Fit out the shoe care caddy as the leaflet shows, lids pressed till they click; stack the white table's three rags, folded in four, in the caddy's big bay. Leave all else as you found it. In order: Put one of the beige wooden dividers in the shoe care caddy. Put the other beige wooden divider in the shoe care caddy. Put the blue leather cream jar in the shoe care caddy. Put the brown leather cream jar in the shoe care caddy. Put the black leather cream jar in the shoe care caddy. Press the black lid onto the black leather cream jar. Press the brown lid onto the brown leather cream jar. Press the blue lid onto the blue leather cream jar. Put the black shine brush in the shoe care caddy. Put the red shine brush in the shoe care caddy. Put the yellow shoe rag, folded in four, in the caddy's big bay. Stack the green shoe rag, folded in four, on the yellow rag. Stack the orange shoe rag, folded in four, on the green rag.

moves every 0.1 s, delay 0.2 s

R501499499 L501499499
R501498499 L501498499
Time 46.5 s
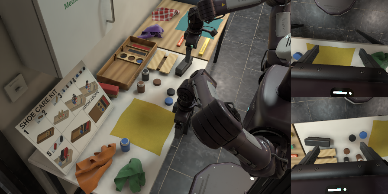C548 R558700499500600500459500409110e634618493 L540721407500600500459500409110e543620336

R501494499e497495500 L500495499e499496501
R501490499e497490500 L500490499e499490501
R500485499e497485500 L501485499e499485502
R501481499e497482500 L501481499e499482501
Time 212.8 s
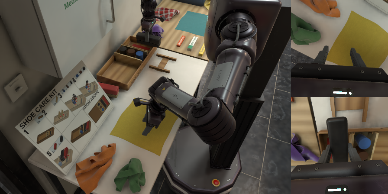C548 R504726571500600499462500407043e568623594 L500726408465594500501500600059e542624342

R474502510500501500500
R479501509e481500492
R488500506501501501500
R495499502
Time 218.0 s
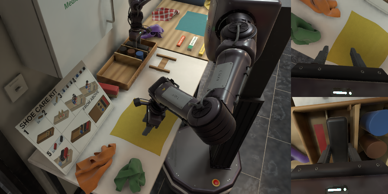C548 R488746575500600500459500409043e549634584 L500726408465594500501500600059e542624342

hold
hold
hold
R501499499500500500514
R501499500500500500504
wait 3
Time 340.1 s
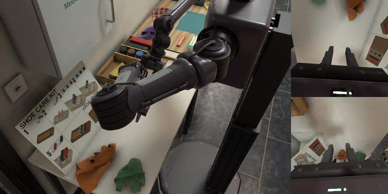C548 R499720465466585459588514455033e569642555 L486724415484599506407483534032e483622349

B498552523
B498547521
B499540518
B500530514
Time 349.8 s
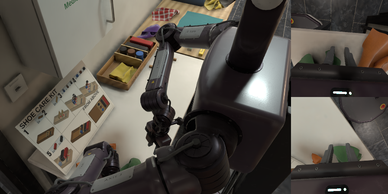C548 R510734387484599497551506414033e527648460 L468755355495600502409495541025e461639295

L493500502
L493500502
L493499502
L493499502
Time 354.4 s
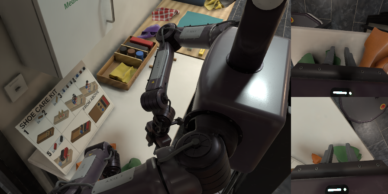C548 R510734387484599497551506414033e527648460 L469756355496600502409495541025e461641295

L492501501
L492501501
L492501501
L492501501
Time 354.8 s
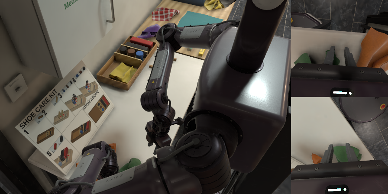C548 R510734387484599497551506414033e527648460 L467756356496600502409495541025e461640295

L492501501
L492501502
L492501502
L492501501
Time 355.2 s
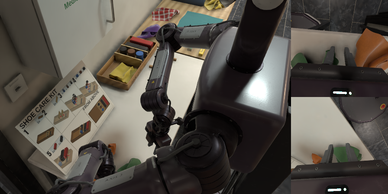C548 R510734387484599497551506414033e527648460 L463756356496600502409495541025e461640296

L492501501
L493501501
hold
hold
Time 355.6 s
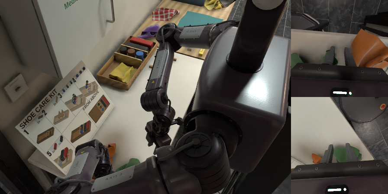C548 R510734387484599497551506414033e527648460 L460756357496600502409495541025e461640297

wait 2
L500500500
L500498500500500501497
L501497500
L503496499499500500500
L505497498499500498500
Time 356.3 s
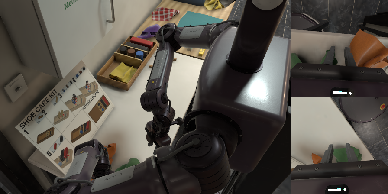C548 R510734387484599497551506414033e527648460 L459756357496600502409495541025e461640297

L507499499499500498500
L507501499499500498500
L507501499499500498500
L504501500
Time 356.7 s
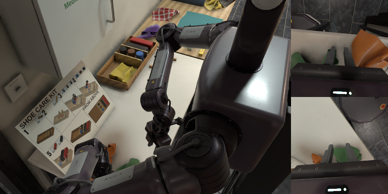C548 R510734387484599497551506414033e527648460 L461755357497600501409497541022e461640297

L502502501
hold
hold
hold
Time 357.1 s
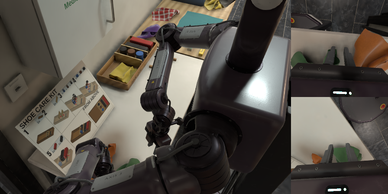C548 R510734387484599497551506414033e527648460 L463756357499600500409499540022e461640297

L501500499
hold
L502501500
hold
L501502500
hold
hold
L501501500
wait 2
L501502500500500501495
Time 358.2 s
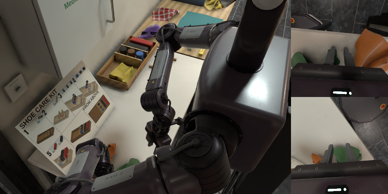C548 R510734387484599497551506414033e527648460 L463756357500600500409500541022e461641298

hold
hold
L501501500500500500504
hold
hold
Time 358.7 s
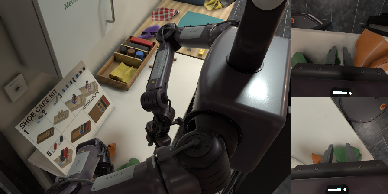C548 R510734387484599497551506414033e527648460 L463756357499600500409499541018e461641298

L502501499500500501495
L503501499
L504502498500500500497
L505502497
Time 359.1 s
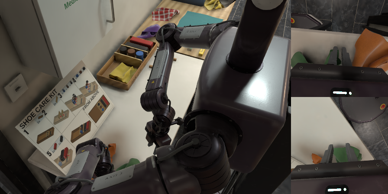C548 R510734387484599497551506414033e527648460 L463756357499600500409499541011e461641298

L505502497500500500497
L506502497
hold
L504502499
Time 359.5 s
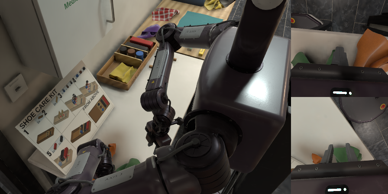C548 R510734387484599497551506414033e527648460 L464756356499600500409499541000e461641297

L503502499
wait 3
L502501498
L502498498499500500507
L501493497
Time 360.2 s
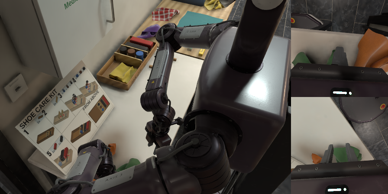C548 R510734387484599497551506414033e527648460 L465756356499600501409499541000e461641296

L500489497500500500517
L501487496
L502486497500500500522
L504487498
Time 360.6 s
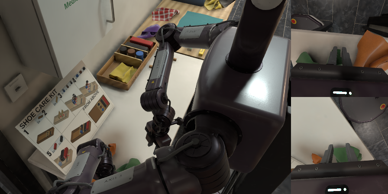C548 R510734387484599497551506414033e527648460 L465753354499600500409499541017e461640295

L507489500500500500509
L507493501
L504496500
L502498500
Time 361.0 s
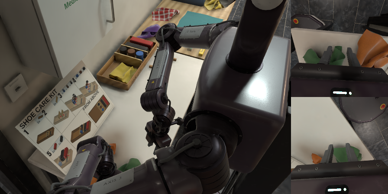C548 R510734387484599497551506414033e527648460 L467748354499600500409499541040e461637292

hold
hold
L502501501500500500503
L502504501500500500495
L503509501
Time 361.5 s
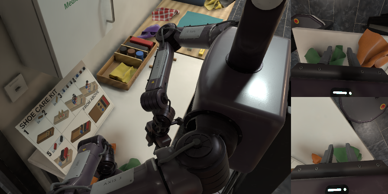C548 R510734387484599497551506414033e527648460 L467748354499600500409499541040e461637292

L503512502499501499500
L503511502499501499495
L502508501
L501507500
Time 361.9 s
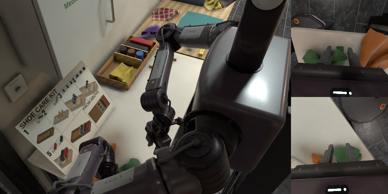C548 R510734387484599497551506414033e527648460 L468752354500600499409501541043e461639294

L501507500
L502505500
L501502500500500500496
hold
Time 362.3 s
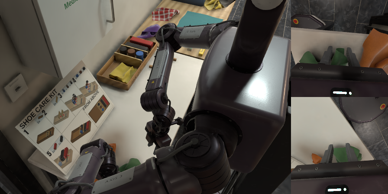C548 R510734387484599497551506414033e527648460 L468755354500600499409501542038e462641295

hold
L501499501500500500506
hold
hold
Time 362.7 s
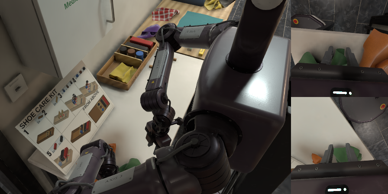C548 R510734387484599497551506414033e527648460 L468756355501600499409501542034e462642296

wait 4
L501500500
L501502500
L501503500
L501502500
L501502500
